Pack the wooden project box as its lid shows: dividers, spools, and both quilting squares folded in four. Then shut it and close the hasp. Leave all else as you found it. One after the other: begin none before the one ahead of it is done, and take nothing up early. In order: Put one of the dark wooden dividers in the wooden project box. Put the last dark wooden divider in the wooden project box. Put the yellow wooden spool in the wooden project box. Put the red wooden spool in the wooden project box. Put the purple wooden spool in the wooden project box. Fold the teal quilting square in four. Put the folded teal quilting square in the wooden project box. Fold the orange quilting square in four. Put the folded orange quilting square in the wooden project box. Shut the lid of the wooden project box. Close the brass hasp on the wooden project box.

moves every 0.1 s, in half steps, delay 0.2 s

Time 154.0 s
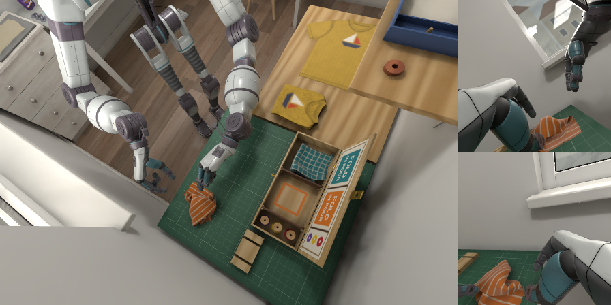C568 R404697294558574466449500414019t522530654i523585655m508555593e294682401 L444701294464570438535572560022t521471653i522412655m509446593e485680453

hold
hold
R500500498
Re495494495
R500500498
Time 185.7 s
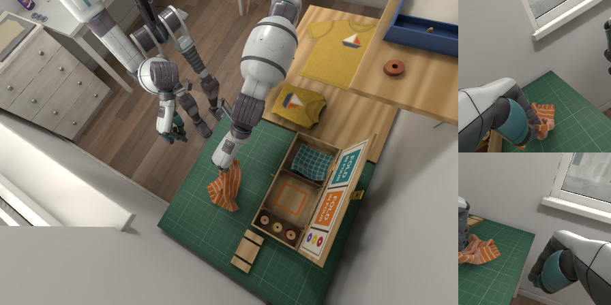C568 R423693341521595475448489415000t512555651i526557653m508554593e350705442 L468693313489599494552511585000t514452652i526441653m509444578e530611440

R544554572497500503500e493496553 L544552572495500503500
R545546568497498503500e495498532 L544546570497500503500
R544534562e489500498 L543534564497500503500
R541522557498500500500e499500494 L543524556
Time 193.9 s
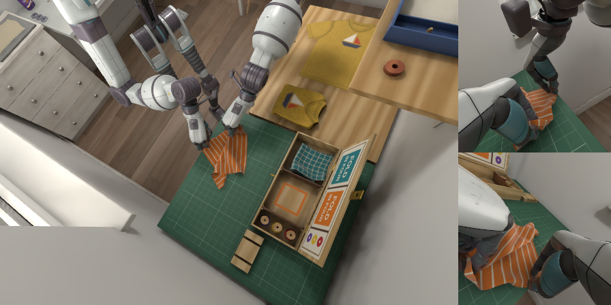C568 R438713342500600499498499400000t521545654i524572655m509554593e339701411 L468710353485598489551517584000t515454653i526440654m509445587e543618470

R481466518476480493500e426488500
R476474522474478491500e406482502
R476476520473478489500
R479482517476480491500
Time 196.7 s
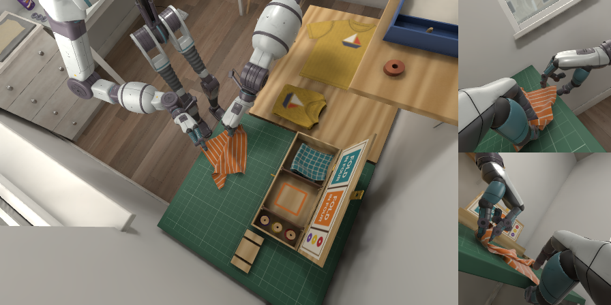C568 R434717340539564434533423445023t521528654i522588655m509554593e293687418 L468710353485598489551517584000t515454653i526440654m509445587e543618470

hold
R498498502t500506500i500494500
R497496505t500507500i500493500
R497494505t500507500i500493500
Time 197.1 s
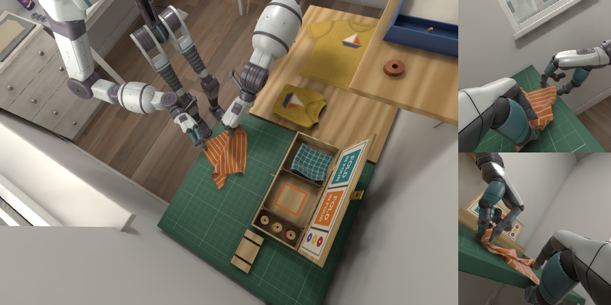C568 R434717340539564434533423445022t521529654i522587655m509554593e293687418 L468710353485598489551517584000t515454653i526440654m509445587e543618470

R498494502t500506500i501493500
R498494502t500505500i501493500
R499494504t500505500i501493500
R497494505t500505500i501493500
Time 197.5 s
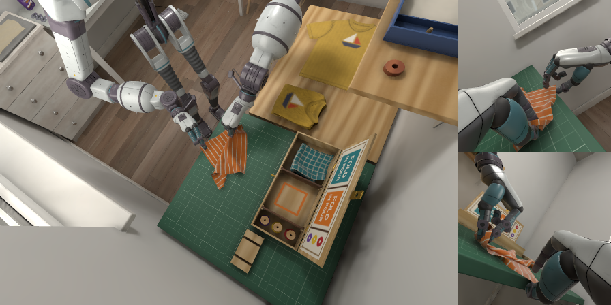C568 R433716341539564434533423445008t521537654i523578655m509554593e292686418 L468710353485598489551517584000t515454653i526440654m509445587e543618470

R497494505t500505500i501493500
R499494504t500506500i501493500
Rt500506499i501493499
R500496502t500506499i501492498
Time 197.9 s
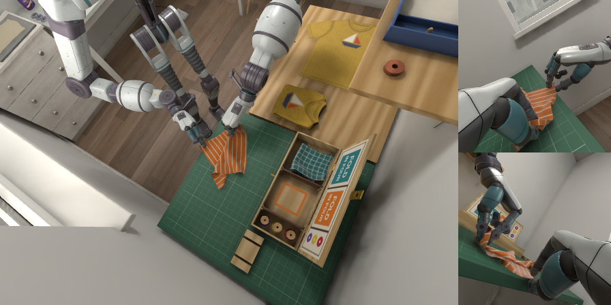C568 R433715342539564434533423445000t521543654i524569656m509554593e291686419 L468710353485598489551517584000t515454653i526440654m509445587e543618470

R502494502t500505500
R504490501
R506490499t500502499i500497499
Rt501507498i501492498m500500498
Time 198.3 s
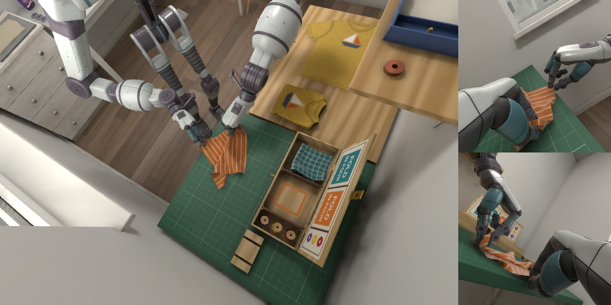C568 R433714342539564434533423445000t521547654i525566655m509554593e291686419 L468710353485598489551517584000t515454653i526440654m509445587e543618470

Rt501511496i502489496m500499496
Ri502489496
Rt501509498i501493498m500500496
Rt501507498i501494498m500500496
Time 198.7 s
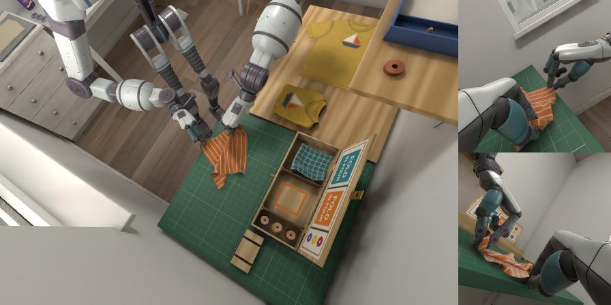C568 R433713342539564434533423445000t521547654i525564655m509553589e292686419 L468710353485598489551517584000t515454653i526440654m509445587e543618470

Rt501506498i501495498m500500496
Rt501508498i501494498m500500497
Rt501510498m500501498
hold
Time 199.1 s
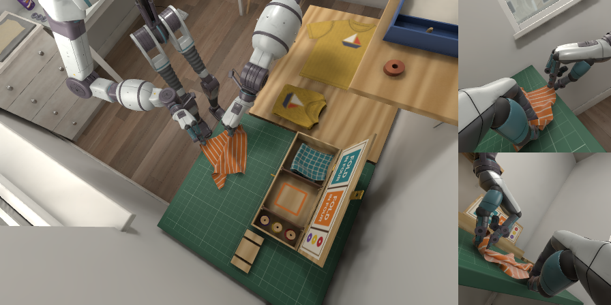C568 R434713342539564434533423445000t521545654i525562654m509554584e292686419 L468710353485598489551517584000t515454653i526440654m509445587e543618470

Ri501494498m500501499
Rt501510497
Ri501493498m500500499
Rt501511497
Rm500500499
Ri501492497
Rm500500499
Rt501509498i501492498
Rt501508498
Rm500500501
Ri501493498
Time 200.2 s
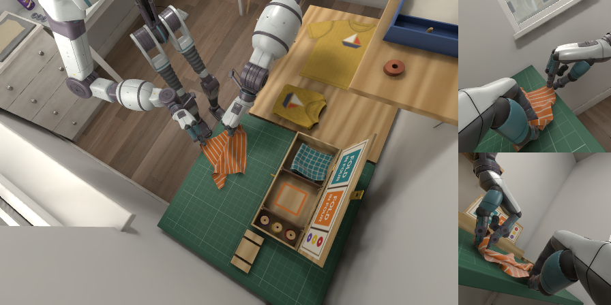C568 R433713342539564434533423445000t520547654i525565655m509555582e292686419 L468710353485598489551517584000t515454653i526440654m509445587e543618470

Ri501493498m500500502
hold
hold
hold
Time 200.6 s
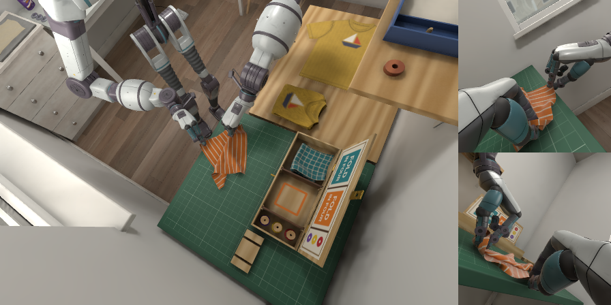C568 R433713342539564434533423445000t520547654i525564655m509555583e292686419 L468710353485598489551517584000t515454653i526440654m509445587e543618470

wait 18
R498480492510508500500e507504496 L499482486498498500500
R496460482520518498500e518510496 L496464472
R493448477526522498500 L496450462500498498500
R491450477527524500500t501509497i501492497 L495450460
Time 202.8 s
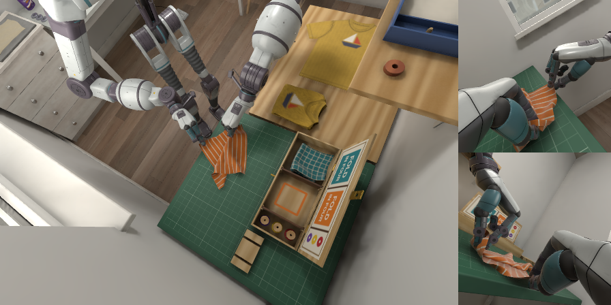C568 R433709340536568436529427438000t520547654i525564655m509555584e293687418 L468706350485598488551518584000t515454653i526440654m509445587e543617469

R491448477529524500500t502510497i502491497m500500498 L495448458500496500500
R491444477529524500500t502511497i502490497m500501497e552524485 L497448458
R489442476526524498500t502513496i502490496e555522480 L494446452500498500500e492468461
R486440472526526496500t501514496i501489496m500501497e564524482 L490444443
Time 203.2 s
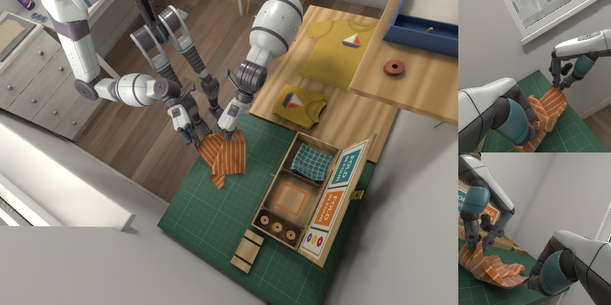C568 R431698336527580446516441421000t521547654i526563655m509555582e302691416 L467695341485598488549518585000t515454653i526440654m509445587e542613463

R481436467525526494500e568522481 L485440430502502498500
R477434468523526493500e570520481 L481440422503502497500
R474432467521526491500e571518477 L478436417503502497500
R472434465521526491500e572514472 L476438417502504498500
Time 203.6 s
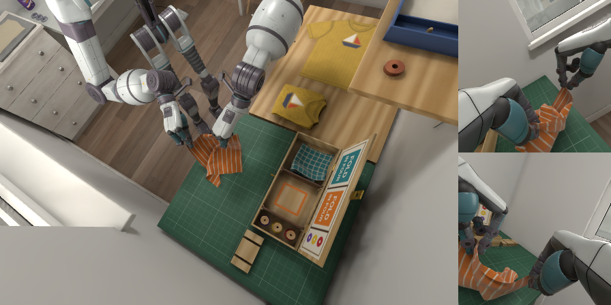C568 R426685330522588457498456410000t520548654i525565655m509556579e314695413 L464683327486598490550516585000t515454653i526440654m509445587e538605451

R472436465521526491500e577512467 L475440415502504498500
R472434465519526492500e581506460 L477436413502504498500
R472434465519526492500e584502455 L477440415502504498500
R472434465519526492500e585496449 L478440417502504498500
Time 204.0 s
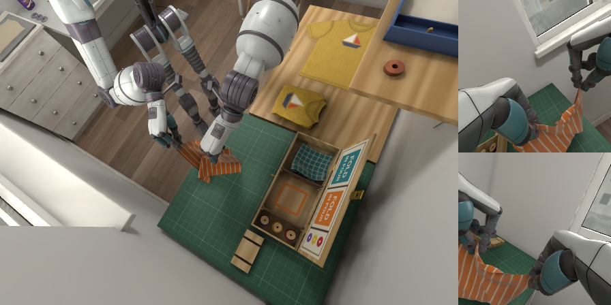C568 R421672323522592466479471407000t520548654i525565655m509556579e329698406 L459670310487599493553513584000t515454653i526440654m509445587e529600435

R472438467519524492500e582490443 L479442421502504498500
R475444471517522492500 L480450429502502498500
R481456478513518495500 L484460444
R488470484508512498500 L490470463500502498500
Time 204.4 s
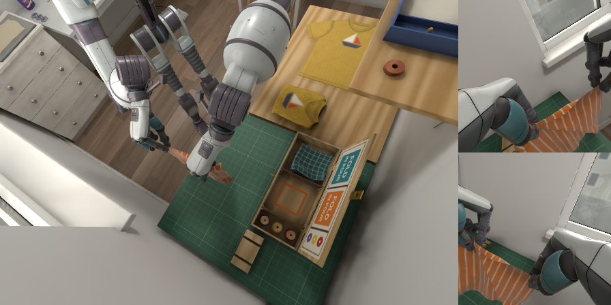C568 R415659317523594475461486409000t520548654i525565655m509556579e346697396 L454658293488599495555511583000t515454653i526440654m509445587e517597421

R494486493 L497486484
hold
hold
hold
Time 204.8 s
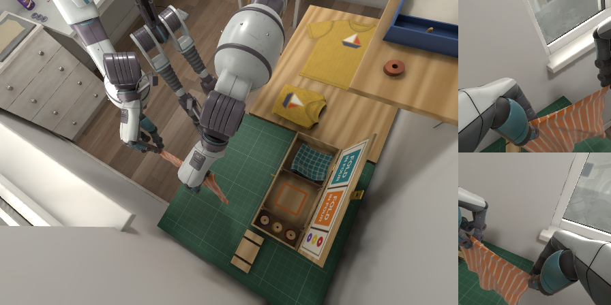C568 R413655315523595477457489411000t520548654i525565655m509556579e351695392 L453654288488599496556510582000t515454653i526440654m509445587e513596417

hold
R500500498
hold
R500498498 L502502498
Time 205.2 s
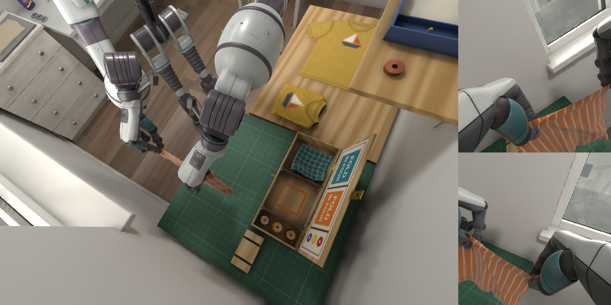C568 R413655315523595477457489411000t520548654i525565655m509556579e351695391 L453654288488599495556510582000t515454653i526440654m509445587e513595417

hold
hold
hold
hold
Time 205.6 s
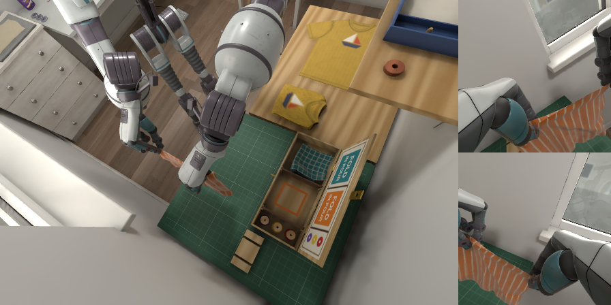C568 R413655315523595477457489411000t520548654i525565655m509556579e351695391 L453654288488599495556510582000t515454653i526440654m509445587e513596417

hold
hold
hold
hold
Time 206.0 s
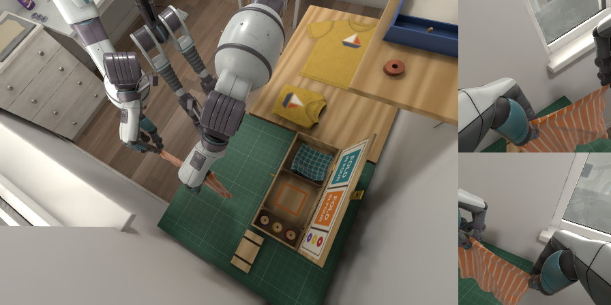C568 R413655315523595477457489411000t520548654i525565655m509556579e351695391 L453654288489599495556510582000t515454653i526440654m509445587e513596417

hold
hold
hold
hold
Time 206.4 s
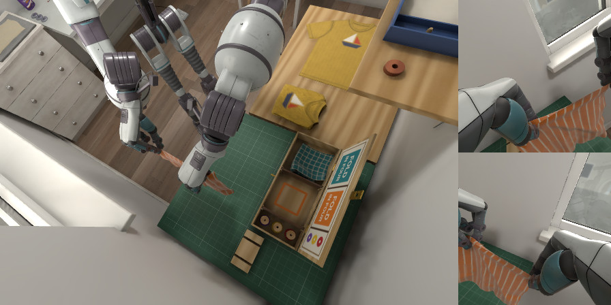C568 R413655315523595477457489411000t520548654i525565655m509556579e351695391 L453654288489599495556510582000t515454653i526440654m509445587e513596417

hold
hold
hold
R500526510503504497500e517516539 L500524510503500497500
R501552522507506496500e514526565 L503550522507500496500
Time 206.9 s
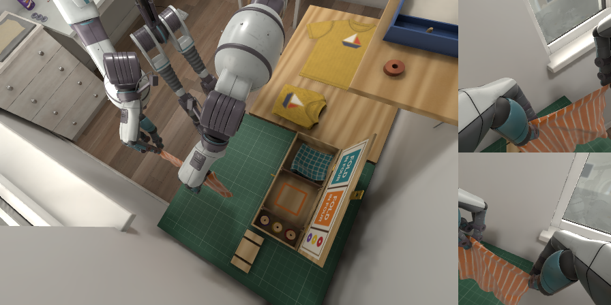C568 R413655315523595477457489411000t520548654i525565655m509556579e351695391 L453654288489599495556510582000t515454653i526440654m509445587e513596417

R511574543508506498500e497528580 L513574540505500497500
R522576557e481526584 L524576556
R533578569500502500500e474524589 L533578569
R536578574498500500500e472520588 L536580574498500502500
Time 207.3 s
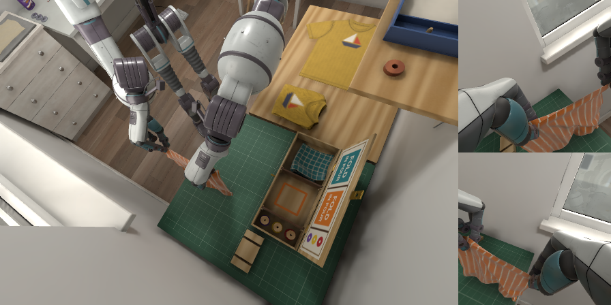C568 R416671324524595480453493412000t520549654i525565655m509556579e351700407 L456670298491600498556506583000t515454653i526439654m509445587e517600421

R536576574496500501500e474516586 L538572574
R536578574497500503500e475512583 L537576576498500502500
R541576575497500503500e478508576 L539574575497500503500
R543570577495500503500e481504572 L543572577495500505500
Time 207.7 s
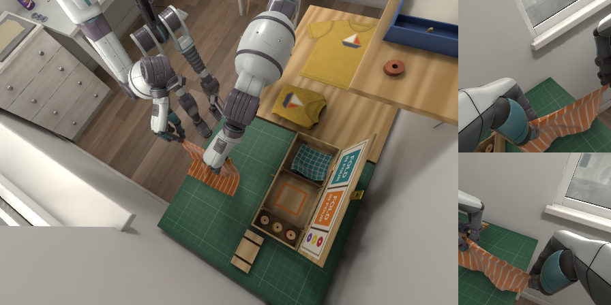C568 R423685338523595478453491412000t520549654i525565655m509556579e346704425 L463684311490599497556508583000t515454653i526439654m509445587e527608435

R546570578493500504500e484502569 L548570578493500506500
R548568578493500504500e489502562 L548568578493500506500
R547560574495500503500e495500554 L547560574495502505500
R544554572497500503500e502500549 L544554572497502505500
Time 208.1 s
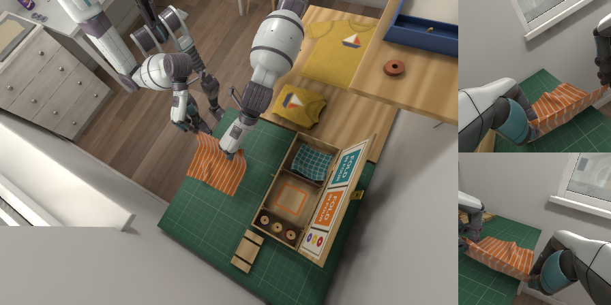C568 R433700354520594473453485413000t520548654i525565655m509556579e342704439 L473699327487599492555514582000t515454653i526440654m509445587e536617452

R545538566496500501500e511500541 L545540566497500503500
R544528560e518500535 L544528560
R537518549 L537518547
R526512535 L526512535
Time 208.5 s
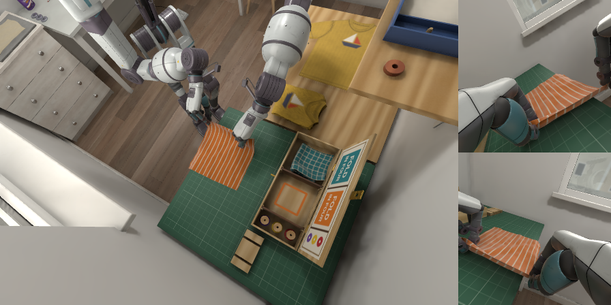C568 R442709368519594470453482413000t520548654i525565655m509556579e345704448 L482708341485598489555517582000t515454653i526440654m509445587e541623468

R512506518 L512508520
R503502505
hold
hold
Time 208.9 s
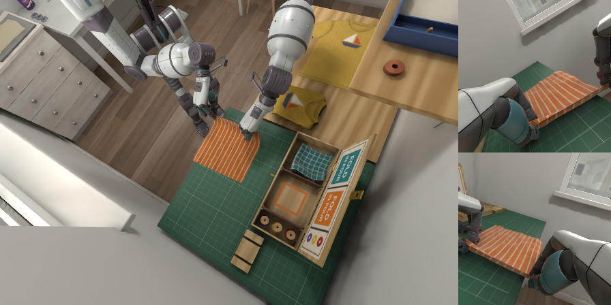C568 R446710373519594471454482413000t520548654i525565655m509556579e347704451 L486709346485598489555518582000t515454653i526440654m509445587e542624473

hold
L502500500
hold
hold
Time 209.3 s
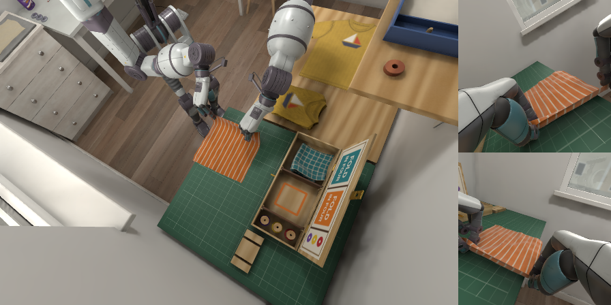C568 R446710373519594471454482413000t520548654i525565655m509556579e347704451 L486709346485598490555517582000t515454653i526440654m509445587e542624473

R492482483509504496500 L493482487507498496500
R485464467516506490500 L486464472516496490500e499440441
R474450444522506487500e532502477 L478448454523492485500
R462454428526504486500e531502463 L471454443525490484500
R457464415524498489500e518504449 L467464431524488487500
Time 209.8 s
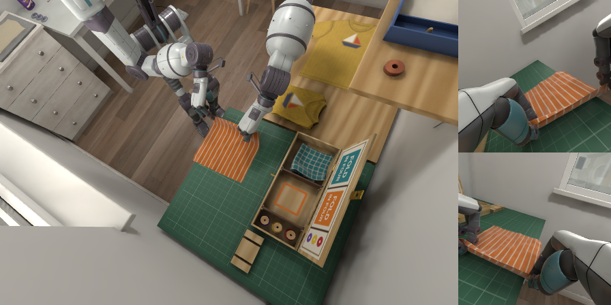C568 R444705369523595477451491414000t520548654i525565655m509556579e351704449 L484704343489599496554509584000t515454653i526439654m509445587e542614463

R456482409520490489500e500502443 L465480426520488488500
R455506407518486490500e480502437 L464506426520488488500
R455522407520486489500t502512496e448496411 L464522428520488488500
R457532413520488489500e421488392 L467530433520488489500
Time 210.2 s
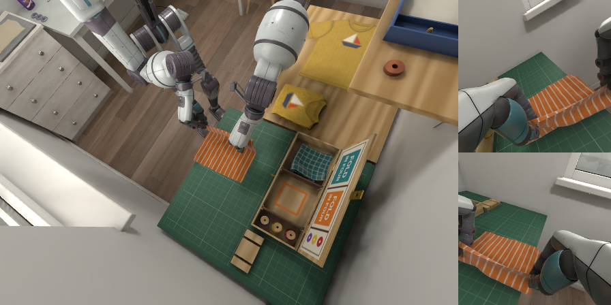C568 R436700352531595494454510412000t520549654i525565655m509556579e352705437 L478699329498599512546490588000t516454653i526439654m509445587e532606441

R461532423518490490500e417482399 L472532438518490490500
R468536439517492492500e440484431 L476536454514492491500
R478534454513494495500e455486452 L482532465512494491500
R485528467511496496500e471488469 L490526473509494494500
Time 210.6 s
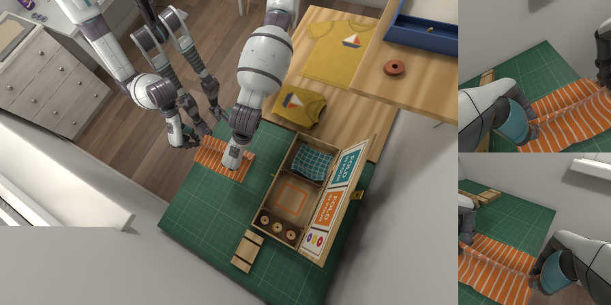C568 R427706335538592511462526411000t520549654i525565655m509556579e337702418 L471705316503596528538474589000t516454653i526439654m509445587e517609423

R486524474509496496500e482494483 L491526479507496496500
R493516485505498497500 L494516489
L497506497502500498500
hold
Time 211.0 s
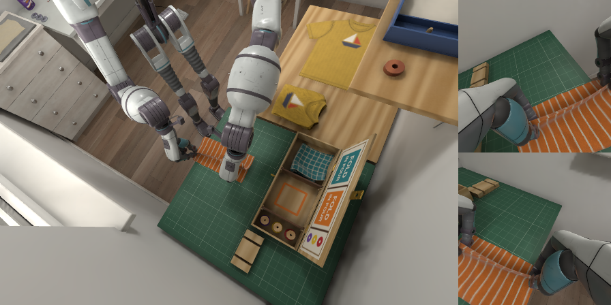C568 R424711329540590519466534412000t520549654i525565655m509556579e334700414 L469711311505594534534466588000t516454653i526439654m509445587e508612416

hold
hold
hold
hold
